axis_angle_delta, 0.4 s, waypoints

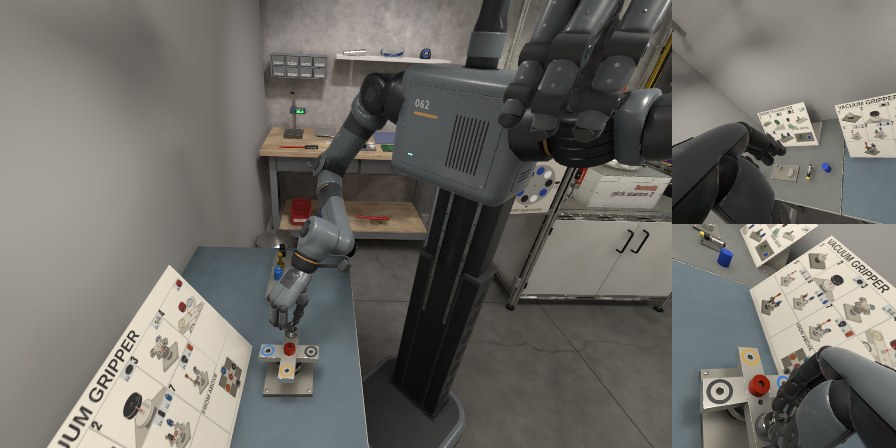R 449 -112 110, -1 1 -100, 100 9 -1, 9, tips 15 33 123, 25 60 124, 6 56 124, -13 42 56. L 433 255 660, 0 0 -100, -100 0 0, 96, tips 17 13 122, 29 -106 123, 6 -107 125, -18 -107 121. Base. Camera 743 333 700, -59 -62 -51, -74 67 4

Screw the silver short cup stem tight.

right position: 0.3 0.2 0.1; rotation: -0.01 -0.01 -1.00 46.1; gripper: 0.0; thumb: 0.0 0.0 -0.1; index: 0.0 0.1 0.0; middle: 0.0 0.1 0.0; ring: 0.0 -0.1 0.0
left position: 0.2 0.1 -0.1; rotation: -0.97 0.24 -0.10 0.1
base: 0.0 0.0 0.0
